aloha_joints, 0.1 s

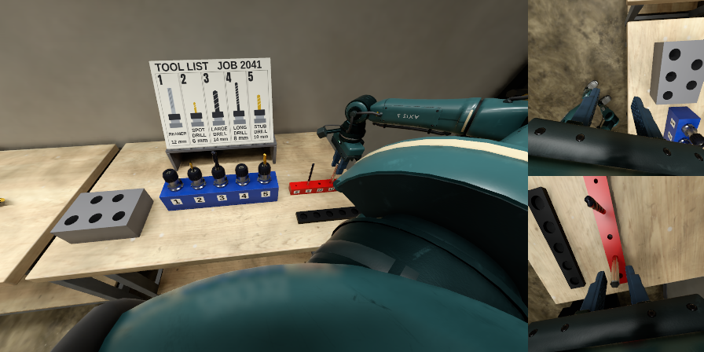R joints 73 107 -88 109 -90 75 -54, 271 -539 914, 0 0 -100, 83 -56 0, 30. L joints 87 48 -70 92 -92 107 -97, 493 266 1052, 0 0 -100, 64 -77 0, 50. Torso joints 403. Base. Head -40 46. Camera 91 -52 1332, 53 -45 -72, -64 -76 0
[1.510, 0.844, -1.226, 1.611, -1.602, 1.872, -1.688, 0.45, 1.275, 1.871, -1.538, 1.911, -1.571, 1.306, -0.936, 0.28, 0.403, 0.000, 0.000, 0.000, -0.700, 0.798]

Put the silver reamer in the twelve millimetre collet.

[1.510, 0.844, -1.226, 1.611, -1.602, 1.872, -1.688, 0.45, 1.275, 1.872, -1.538, 1.913, -1.572, 1.306, -0.935, 0.18, 0.403, 0.000, 0.000, 0.000, -0.699, 0.798]
